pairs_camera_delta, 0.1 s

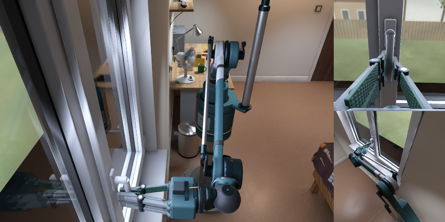R -124 260 744, -100 -1 6, 5 -57 82, 15. Camera 2032, -2 -82 -57

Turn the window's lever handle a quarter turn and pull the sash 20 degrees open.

position x=+0 y=-3 z=+2 rotation rx=+2.1 ry=+0.0 rz=-0.1 grip=-15
